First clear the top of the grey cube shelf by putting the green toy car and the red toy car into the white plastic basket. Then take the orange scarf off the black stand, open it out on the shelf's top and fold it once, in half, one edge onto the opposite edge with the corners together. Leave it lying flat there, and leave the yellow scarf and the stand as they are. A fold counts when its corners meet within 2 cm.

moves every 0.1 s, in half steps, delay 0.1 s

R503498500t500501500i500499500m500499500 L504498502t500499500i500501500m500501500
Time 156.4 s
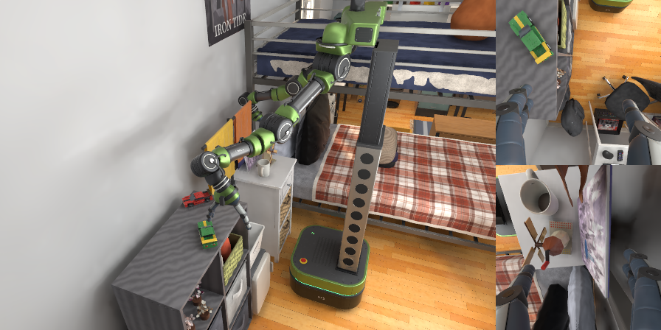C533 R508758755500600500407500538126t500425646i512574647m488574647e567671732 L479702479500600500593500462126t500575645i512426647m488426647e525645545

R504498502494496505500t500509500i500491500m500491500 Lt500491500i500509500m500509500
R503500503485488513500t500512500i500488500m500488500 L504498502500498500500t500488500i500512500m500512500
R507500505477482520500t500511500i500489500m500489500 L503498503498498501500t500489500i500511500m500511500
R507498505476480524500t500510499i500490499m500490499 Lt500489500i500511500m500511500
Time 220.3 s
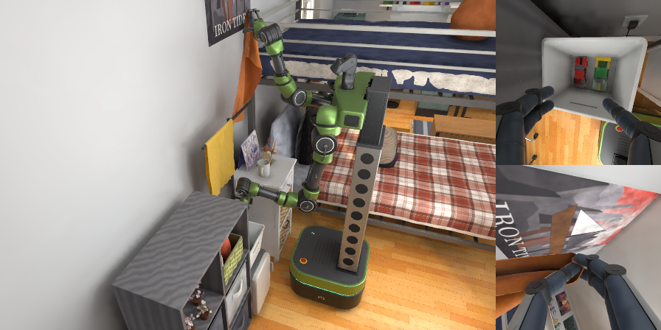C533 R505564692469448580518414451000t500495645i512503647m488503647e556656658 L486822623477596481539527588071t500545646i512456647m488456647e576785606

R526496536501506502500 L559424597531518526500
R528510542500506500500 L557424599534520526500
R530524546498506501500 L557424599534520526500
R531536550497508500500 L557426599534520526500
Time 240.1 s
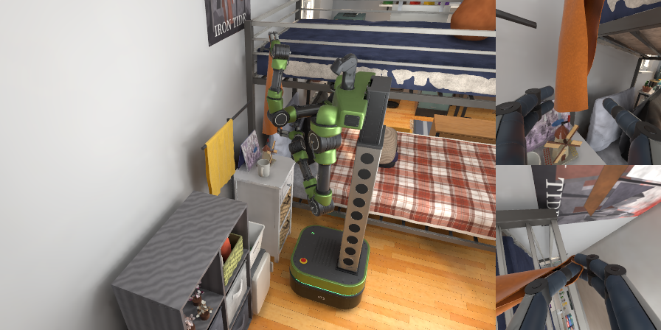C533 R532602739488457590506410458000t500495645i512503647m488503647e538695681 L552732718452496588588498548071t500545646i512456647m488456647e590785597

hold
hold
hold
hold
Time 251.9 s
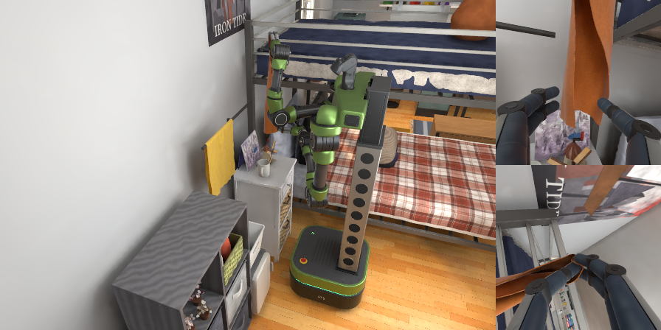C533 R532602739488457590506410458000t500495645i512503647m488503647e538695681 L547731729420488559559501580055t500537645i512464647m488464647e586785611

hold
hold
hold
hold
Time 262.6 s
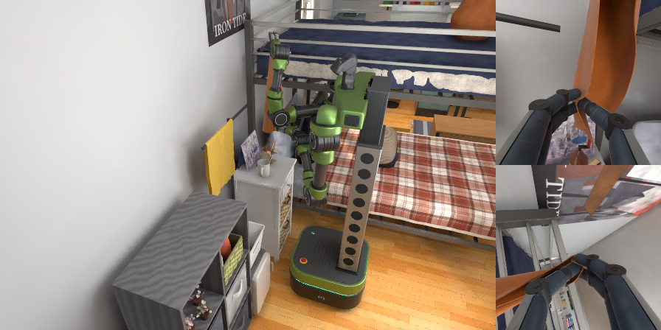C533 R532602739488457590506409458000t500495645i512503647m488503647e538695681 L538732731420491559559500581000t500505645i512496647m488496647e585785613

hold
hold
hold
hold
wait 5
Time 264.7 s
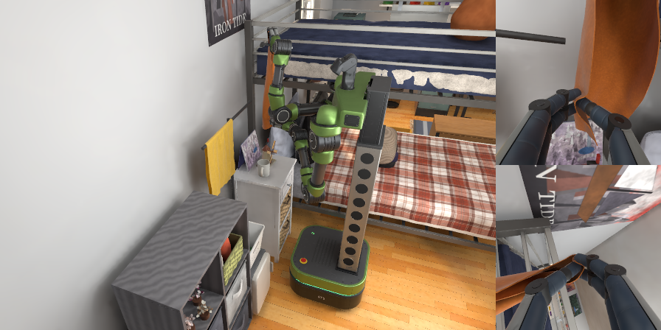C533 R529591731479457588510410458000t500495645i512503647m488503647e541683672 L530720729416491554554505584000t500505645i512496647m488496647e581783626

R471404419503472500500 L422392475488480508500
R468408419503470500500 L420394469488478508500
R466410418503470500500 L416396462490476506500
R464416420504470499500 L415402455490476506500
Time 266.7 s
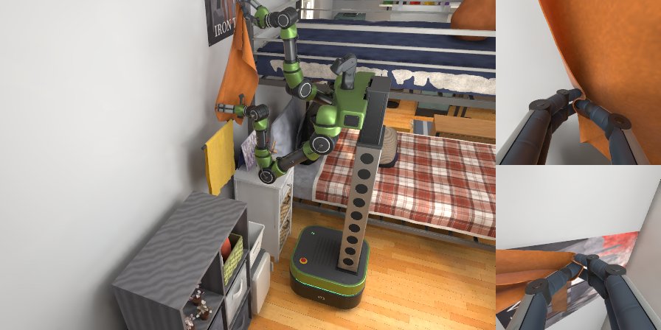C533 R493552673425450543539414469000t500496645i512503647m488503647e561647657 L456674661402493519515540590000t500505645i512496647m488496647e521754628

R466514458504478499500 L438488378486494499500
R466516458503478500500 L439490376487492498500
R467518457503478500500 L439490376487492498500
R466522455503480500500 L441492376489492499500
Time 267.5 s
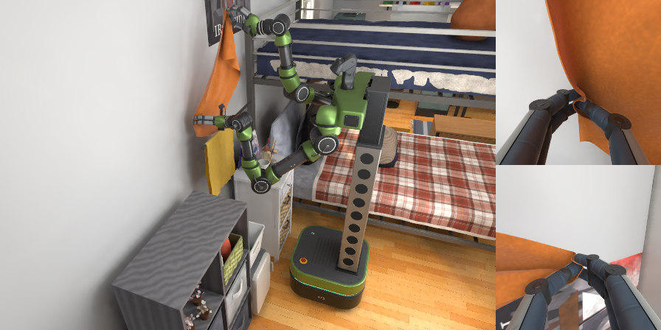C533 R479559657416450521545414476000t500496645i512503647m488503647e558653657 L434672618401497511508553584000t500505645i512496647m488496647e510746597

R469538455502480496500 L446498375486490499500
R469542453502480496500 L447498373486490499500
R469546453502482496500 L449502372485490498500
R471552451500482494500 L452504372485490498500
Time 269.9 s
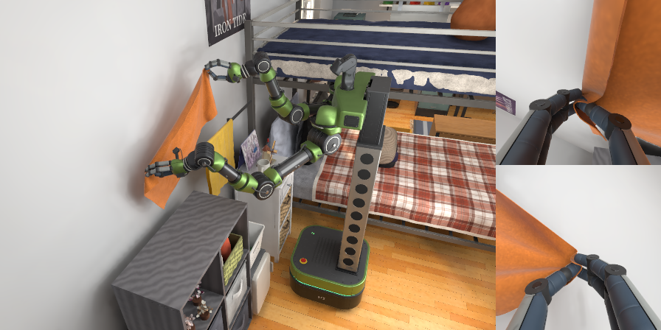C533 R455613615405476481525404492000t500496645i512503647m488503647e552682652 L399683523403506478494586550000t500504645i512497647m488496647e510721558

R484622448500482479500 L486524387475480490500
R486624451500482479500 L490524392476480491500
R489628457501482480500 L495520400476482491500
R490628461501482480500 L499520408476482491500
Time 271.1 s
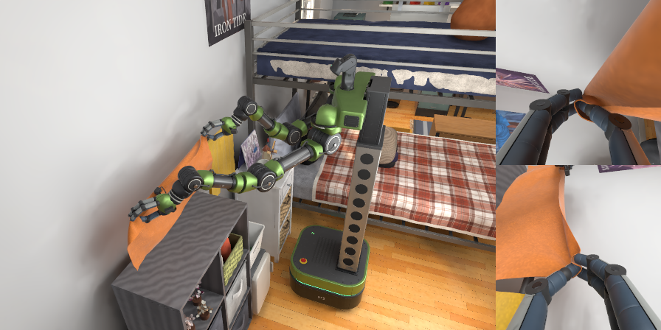C533 R448681594413511453492401492000t500496645i512502647m488503647e552713656 L397695475415506447500599510000t500504645i512497647m488497647e511704550

R518620481505488485500 L531546454494488484500
R528614483505490485500 L539560463503490482500
R542606481505492488500 L549574471508490479500
R552598481506496489500 L555582475513490481500
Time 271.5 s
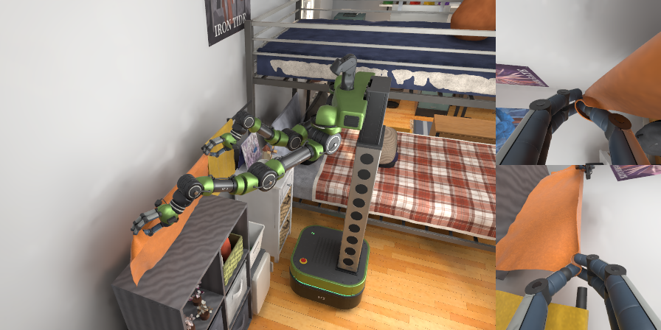C533 R451702590418520447483402489000t500496645i512502647m488503647e555723657 L402704466420512442509599508000t500504645i512497647m488497647e512704548

R561592478505498490500 L562586477512492484500
R567588479506500492500 L568586477511492485500
R570586476505502493500 L571586478509492489500
R574584475505504493500 L572584476508490491500
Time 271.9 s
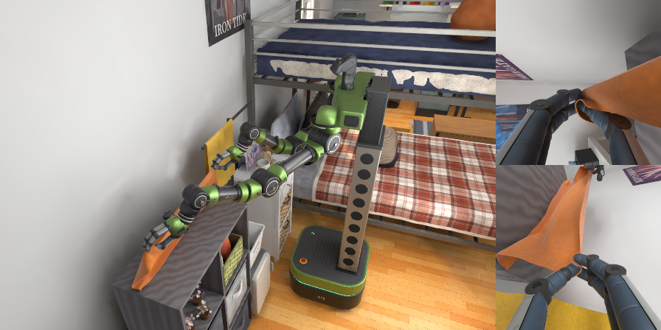C533 R460719586420527447478404485000t500496645i512502647m488503647e562735656 L412720462425524439519597515000t500504645i512497647m488497647e516715546

R574584475503504492500 L572582476508490491500
R574582475503504492500 L574580475508490491500t500469478
R572578476505502490500 L572576476508492493500
R570572476504500489500 L570572476506492495500
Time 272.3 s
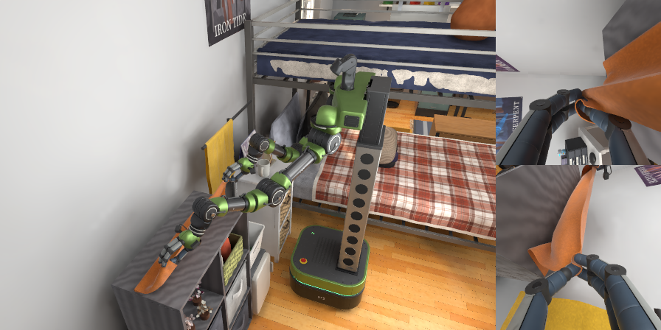C533 R472733581420531449473405484000t500496645i512502647m488503647e570745655 L424734457430531436523595521000t500504645i512497647m488497647e522726545

R568564477502496485500 L567566476505492496500
R564558479501494480500 L565558477503492497500
R562550480500492479500 L564550479502492499500
R559544480499490474500 L559544480500492500500
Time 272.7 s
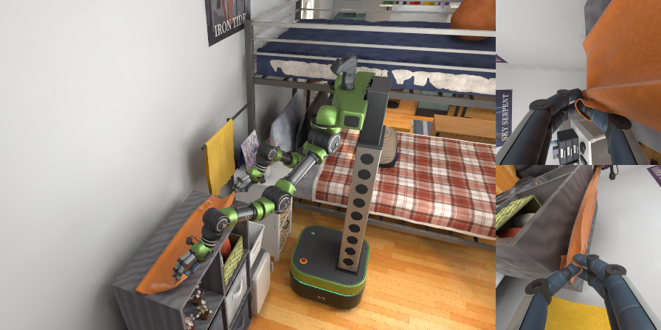C533 R484745577424539448465408482000t500496645i512502647m488503647e575749655 L435746453433534434524594524000t500504645i512497647m488497647e528735545

R558540481499490474500 L558542481500492500500
R555536481499490474500 L557540480500492500500
R551534485499490477500 L551534482500492500500
R543528486498490480500 L543528486
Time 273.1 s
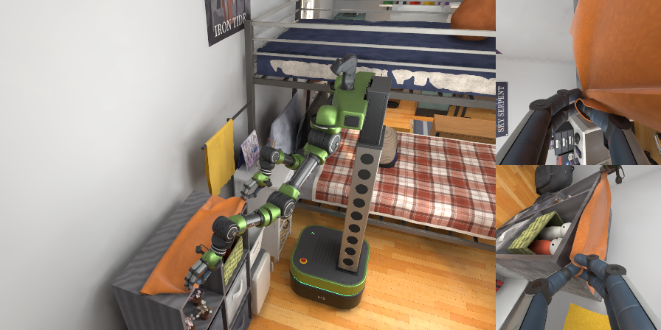C533 R493752573434549444453414480000t500496645i512502647m488503647e576751655 L445754449436535431524594526000t500504645i512497647m488497647e533742545

R533522492498492486500 L533520489500494500500
R524514494498496489500 L523514493
R514508498499498493500 L514506495
hold
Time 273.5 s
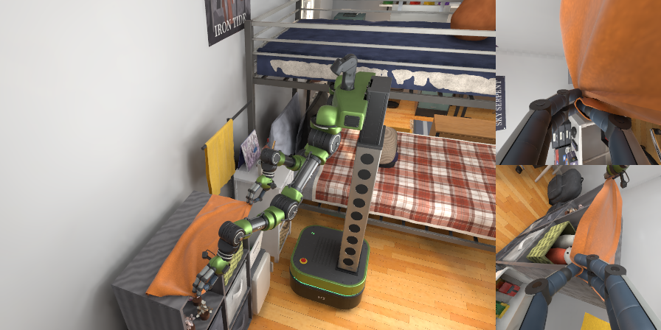C533 R498756571440554441446418479000t500496645i512502646m488503647e577751655 L450758447438535429523594526000t500504645i512497647m488497647e536744545

Ri500474485
hold
hold
Li500526485
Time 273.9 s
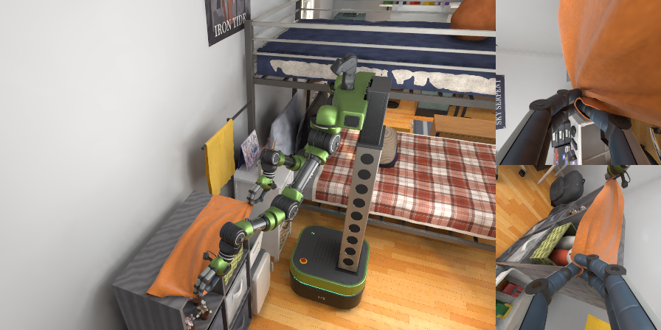C533 R499757571441555441446419479000t500496645i512502647m488503647e577751655 L451758447438535429523594526000t500504645i512497647m488497647e536745545

Rt500522486i500483490m500482489 Lt500478485i500517489m500518489
Rt500501496i500502497m500501496 Lt500499496i500499497m500499497
Rt500484500i500517500m500516499 Lt500516501i500484500m500484500
Rt500480501i500520500m500519499 Lt500520501i500481500m500481500
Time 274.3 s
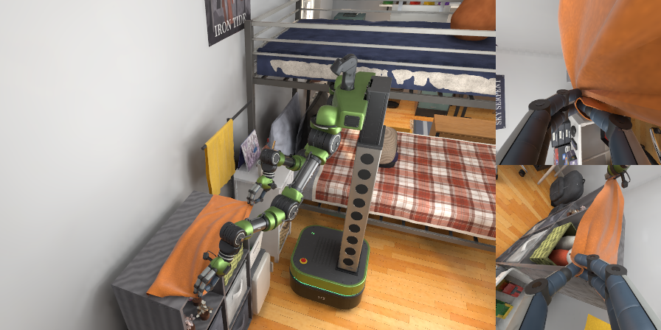C533 R499757571441555441446419479000t500495643i512504645m488505646e577751655 L451758447438535429523594526000t500505643i512495645m488495645e536744545

Rt500479502i500520501m500518500 Lt500520502i500481501m500481501
Rt500491501i500509501m500509501 Lt500509501i500491501m500491501
Rt500498501i500502501m500502501 Lt500502500i500498500
Rt500502500 Lt500498500i500501500m500501500
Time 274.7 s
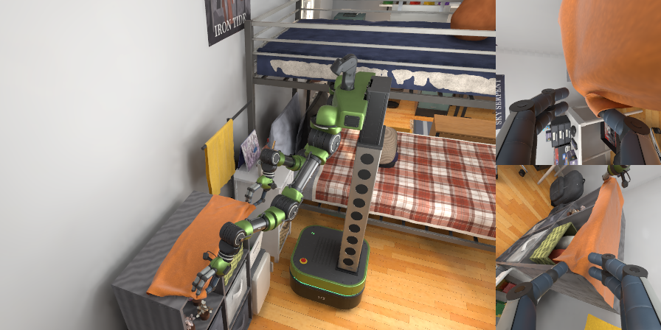C533 R499757571441555441445419479031t500475645i512524646m488523646e577751655 L451758447439535429523594526031t500525646i512477646m488477647e536744545

hold
Lt500499500
hold
hold
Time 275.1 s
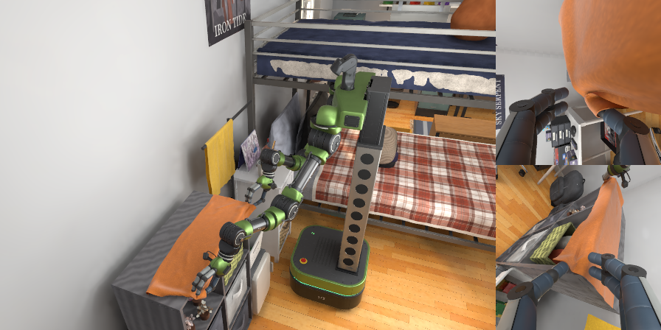C533 R499757571441555441446419479028t500477645i512522647m488522647e577751655 L451758447439535429523594526028t500523645i512478646m488478646e536744545

hold
hold
L503496503
hold
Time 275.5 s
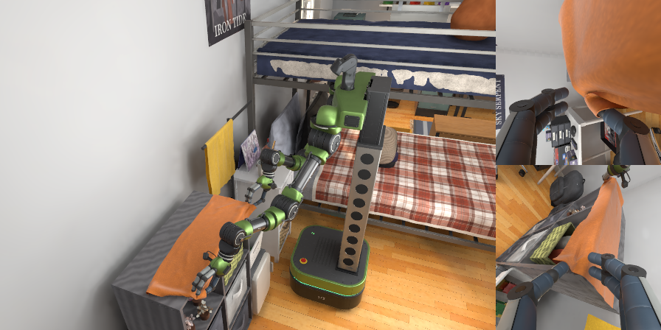C533 R499757571441555441446419479028t500477645i512522647m488522647e577751655 L451758447439535429523594526028t500523645i512478646m488478646e536744545

hold
L503496503
hold
hold
hold
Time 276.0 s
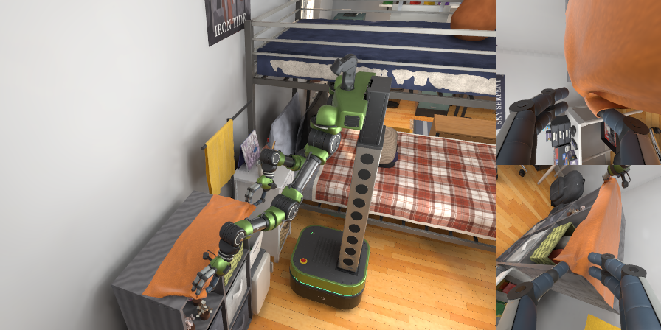C533 R499757571441555441446419479028t500477645i512522647m488522647e577751655 L450758447439535429523594526028t500523645i512478646m488478646e536745545

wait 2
R503500500
R503502497
R506504492
R505504488
R504502483
R500500482
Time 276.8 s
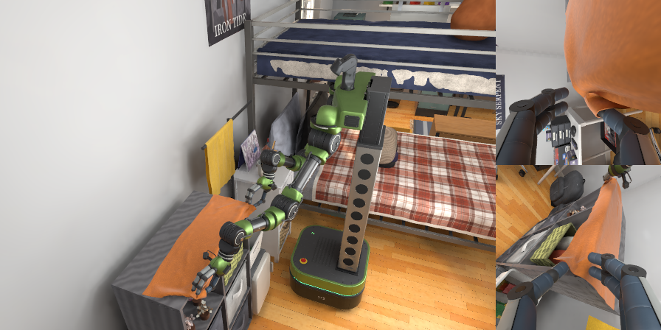C533 R499758570441555441446419479028t500477645i512522647m488522647e577751654 L450758447439535429523594526028t500523645i512478646m488478646e536745545

R501498483
R499498487
R502496493
hold
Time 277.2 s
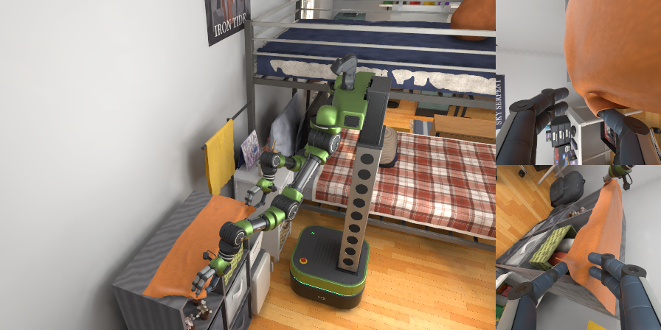C533 R499758567441555441446419479028t500477645i512522647m488522647e577749653 L450758447439535429523594526028t500523645i512478646m488478646e536745545

hold
hold
Rt500504500i500495500m500495500
Ri500494500
Rt500504500i500494500m500494500
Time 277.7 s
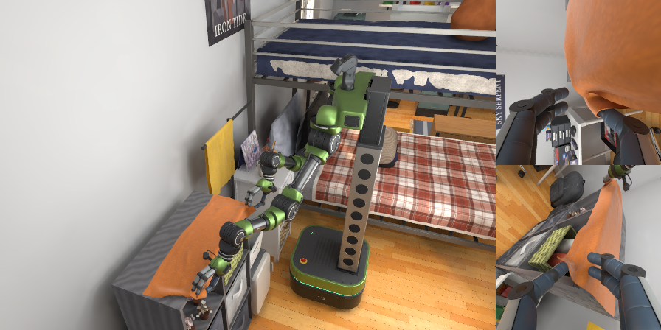C533 R499758566441555441446419479023t500479645i512519647m488519647e577749653 L450758447439535429523594526028t500523645i512478646m488478646e536745545

Rt500505500i500494500m500494500
Ri500494500m500494500
Rt500505501i500494500m500494500
Rt500505500i500494499m500494499
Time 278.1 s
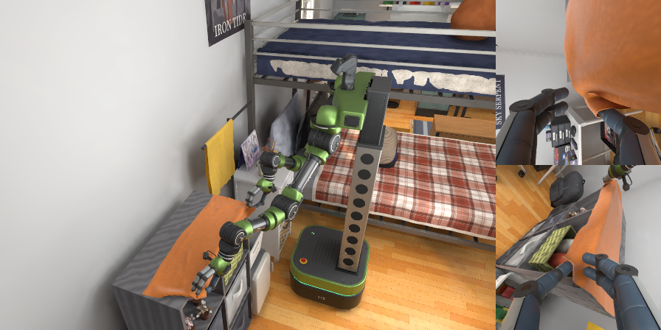C533 R499758566441555441446419479011t500484646i512512647m488512647e577749653 L450758447439535429523594526028t500523645i512478646m488478646e536745545

Rt500505500i500494500m500494500
Rt500506500i500494500m500495500
Rt500505500i500495500m500495500
Rt500505500i500494500m500494500
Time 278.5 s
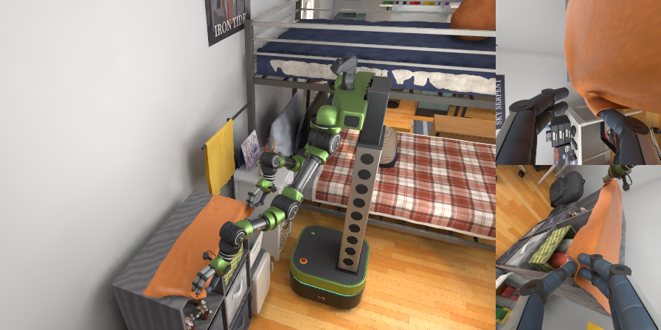C533 R499758566441555441446419479000t500491646i512506647m488506647e577749653 L450758447439535429523594526028t500523645i512478646m488478646e536745545

Rt500506500i500494500m500494500
Rt500506500
Rt500503499i500497499m500497499
Rt500516492i500486494m500486494
Rt500527483i500477487m500477487
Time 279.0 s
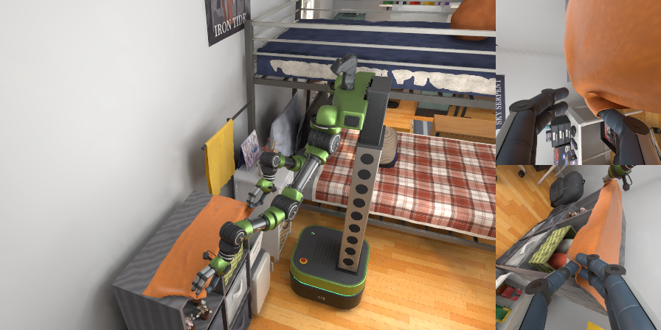C533 R499758566441555441446419479000t500492647i512504648m488504648e577749653 L450758447439535429523594526028t500523645i512478646m488478646e536745545

Rt500535476i500471482m500471482
L503496500
Rt500533477 L504494499t500492498i500505499m500506499
R504496502 L506492498t500498500i500502500m500502500
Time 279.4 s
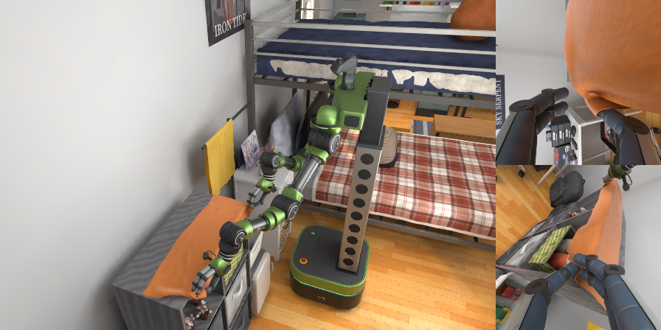C533 R499758566441555441446419479000t500494646i512501647m488503647e577749653 L450758447439535429523594526028t500523645i512478646m488478646e536744545

R506496500 L506488495t500493498i500505499m500505499
R507494499 L505484493t500483493i500514495m500513495
R509494498 L505480490t500499500i500501500m500501500
R509492498 L505480488t500493498i500506499m500506499
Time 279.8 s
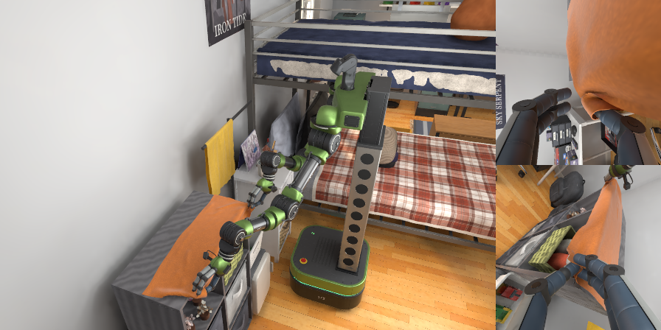C533 R499757566441555441446419479000t500494646i512501647m488503647e577749652 L451756446439535429523594526006t500510641i512487644m488487644e536743544

R509492498 L505480485t500510504i500494503m500494503
R507492499 L504480483t500507503
R507492499 L503484482
R506492500 L501486480
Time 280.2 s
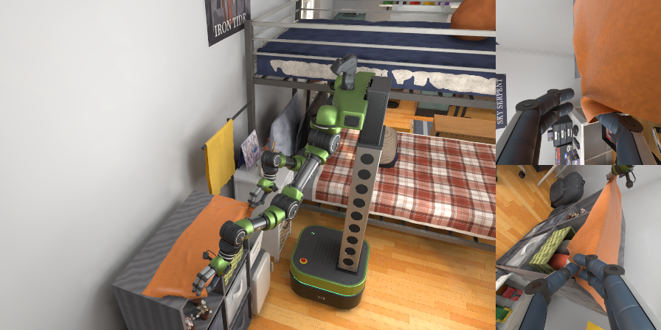C533 R500756566441555441445419479000t500494646i512501647m488503647e577749652 L451753443439535429523594526017t500517645i512483646m488484646e535740542

R506492500 L500486479
R506492500 L501488480
L501490483
R506494500 L501490486
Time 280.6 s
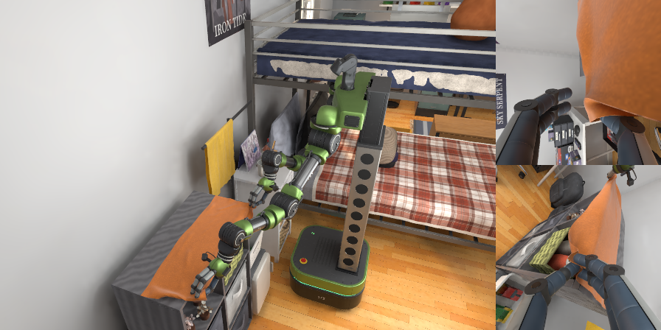C533 R501755565441555441445419479000t500494646i512501647m488503647e577749652 L451751440438535429523594526019t500519646i512482646m488482646e534736539

L502492490
R504496502
L503496497
L503496500
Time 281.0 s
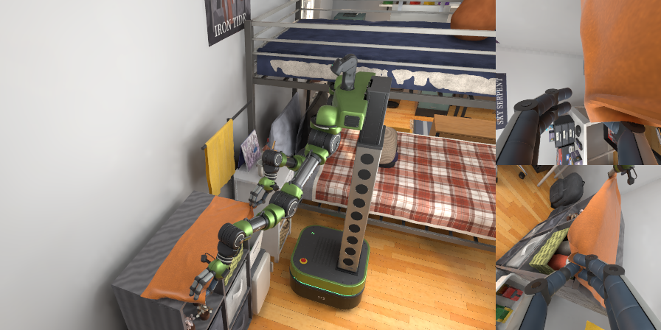C533 R501755565441555441446419479000t500494646i512501647m488503647e577749652 L450751438438535429523594526019t500519646i512482646m488482646e534734538

hold
hold
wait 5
L507498505t500495500i500505500m500505500
L509500508
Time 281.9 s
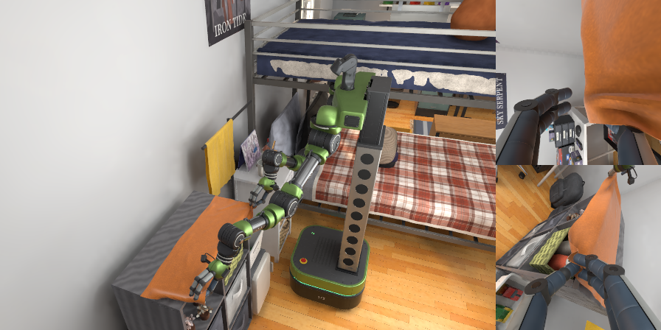C533 R501755565441555441446419479000t500494646i512501647m488503647e577749652 L450751438439535429523594526018t500518646i512483646m488483647e534734538

L512502511t500495500m500505500
L512500511t500495500i500505500m500505500
L509500508t500495500i500505500m500505500
L507498505t500495500i500505500m500505500
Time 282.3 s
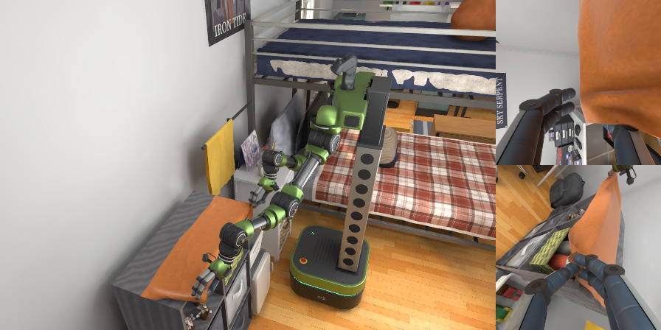C533 R501755565441555441446419479000t500494646i512501647m488503647e577749652 L452751439439535429523594526005t500512646i512489647m488489647e535736540

Lt500495500i500505500m500505500
Lt500495500i500505500m500505500
Lt500495500i500505500m500505500
Lt500494500i500505500m500505500
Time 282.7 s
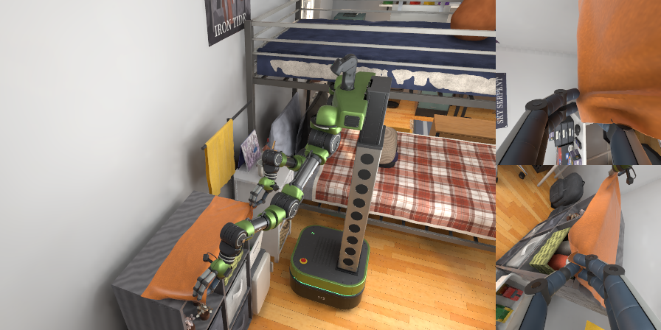C533 R501755565441555441446419479000t500494646i512501647m488503647e577749652 L452752439439535429523594526000t500507646i512494647m488494647e535737540

Li500506500m500506500
Lt500491496i500507497m500507497
Lt500478487i500518491m500518491
Lt500467477i500527484m500527484
Lt500466475i500528483m500528483
hold
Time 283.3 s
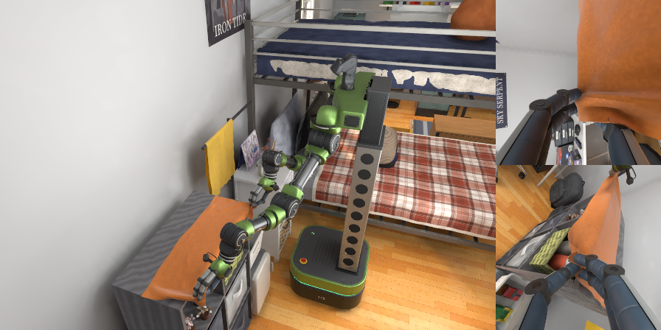C533 R501755565441555441446419479000t500494646i512501647m488503647e577749652 L452751439439535429523594526000t500504646i512496647m488497647e535737540

R504498502 Lt500467477
R505496503
R507496508 L504498502
R509494511
R510494515 L504498499
R513492518 L506498498
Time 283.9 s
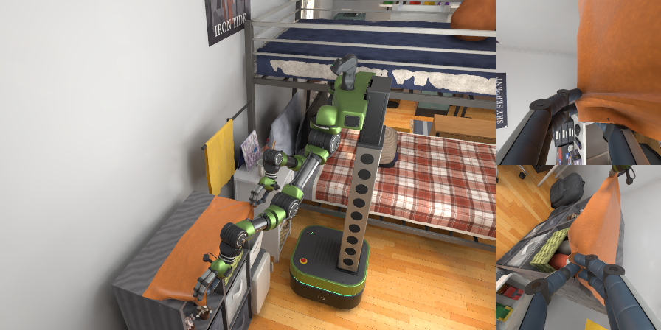C533 R502754567441555441446419479000t500494646i512501647m488503647e578750652 L452752439439535429523594526000t500504646i512496647m488497647e535737540

R513492518 L505498496
R513492518 L506500498
R512494516
R509494513
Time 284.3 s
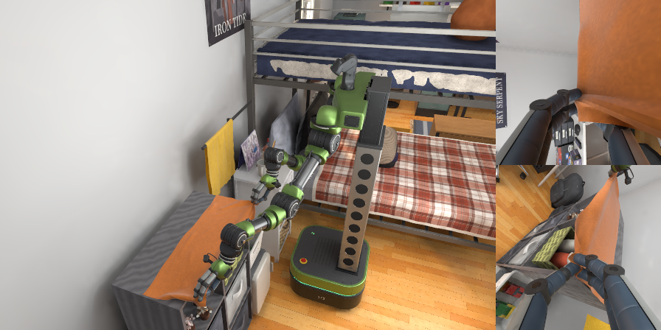C533 R504753570441555441446419479000t500494646i512501647m488503647e579752654 L453752438439535429523594526000t500504646i512496647m488497647e535736539

R508496509 L503498500
hold
hold
hold
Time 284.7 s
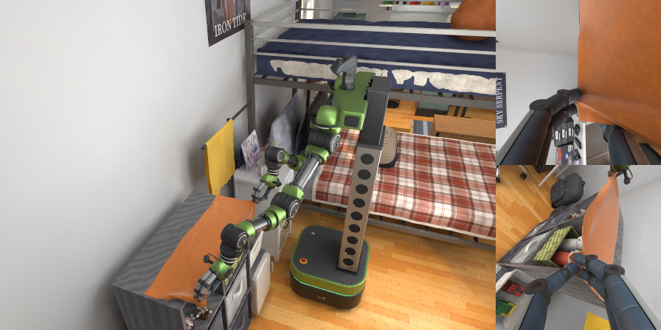C533 R504753571441555441446419479000t500494646i512501647m488503647e579752654 L453752438439535429523594526000t500504646i512496647m488497647e535736539

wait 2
R501490502498500501500 L501490502497500500500
R500482503497502500500 L500482503496502498500
R495468507493502498500 L497468505492504494500
R492460509490502495500 L492456507489508491500
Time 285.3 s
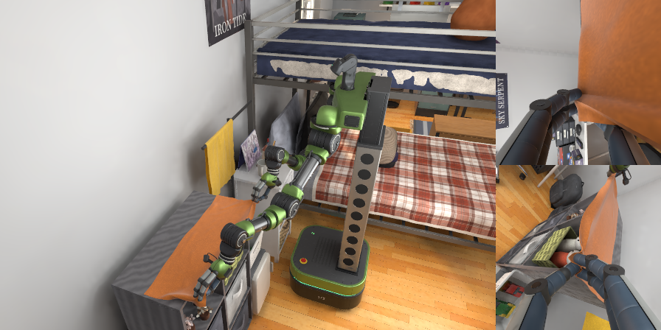C533 R504751571441554440445419481000t500494646i512501647m488503647e578752654 L452750438438534429524594524000t500504646i512496647m488497647e535736539

R484448512486502491500 L487444509485510486500
R478442514485504489500 L481438512480512483500
R469438516484506488500 L473436515477514480500
R463444519484506485500 L468440518475516477500
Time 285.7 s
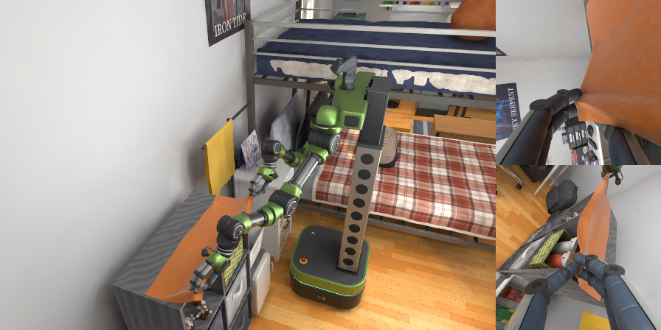C533 R500742572443552437440421488000t500494646i512501647m488503647e573748655 L449740440436533430534593512000t500504646i512497647m488497647e532733540

R456452520484506482500 L463448519473518476500
R453460522487506479500 L459456520470520475500
R450470522490506480500 L456468520469520474500
R449480524493504477500 L456478520470518475500
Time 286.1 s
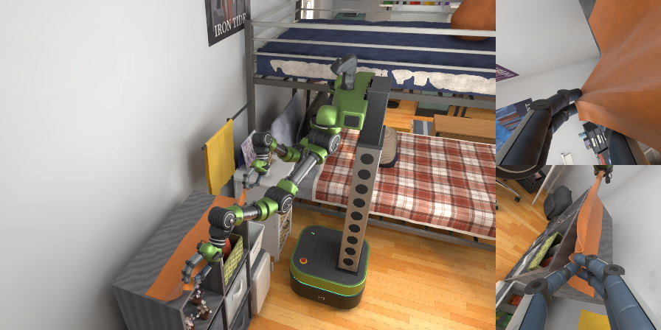C533 R492735576446554435431427497000t500494646i512501647m488503647e566741656 L442733443433531432548587492000t500504646i512497647m488497647e527729542

R448494522496502477500 L453490520473516476500
R445504525497500476500 L453502520475516477500
R446516523501500477500 L452512521477514480500
R446524523503498479500 L455522521480514483500
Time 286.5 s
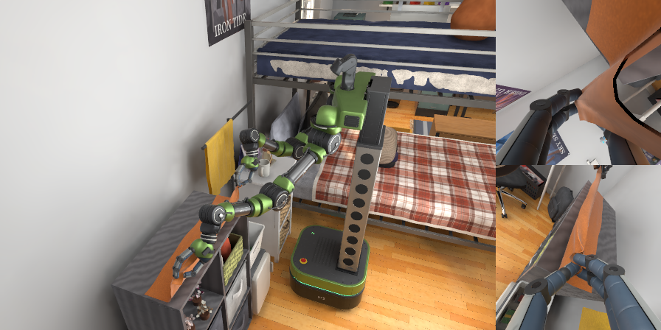C533 R482735579454560434422438499000t500494645i512501647m488502647e558731659 L433733446431530434558577474000t500504646i512497647m488497647e523726544

R450532522504498483500 L456530520484510488500
R456536520505498488500 L462534517488508489500
R465540518503500492500 L469536514492504494500
R473540515503500495500 L477536513493504495500
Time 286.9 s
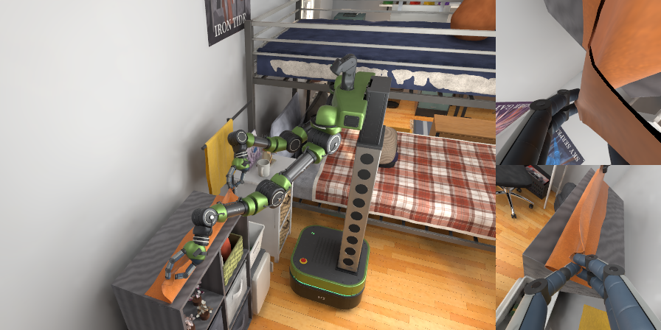C533 R474742582460565435416445496000t500494645i512501647m488502647e552722661 L425739449430530436562570465000t500504646i512497647m488497647e519724547

R479542513 L484538509
R484538512 L487536509
R487536509 L489532509
R491530508 L491528508
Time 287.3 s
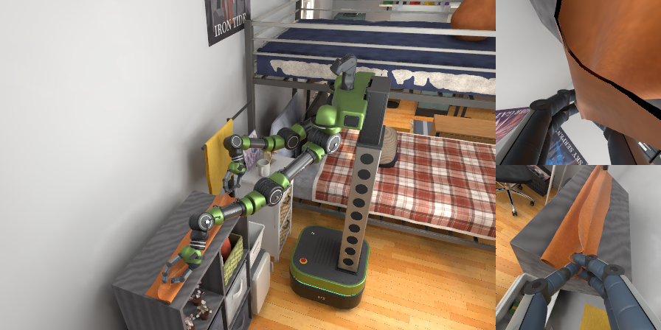C533 R470749584461566436416446496000t500494645i512501647m488502647e551720662 L422746451429529436562569463000t500504646i512497647m488497647e518723548

R495522507 L495520507
R500514506 L498512504
R501506504 L503504503
hold
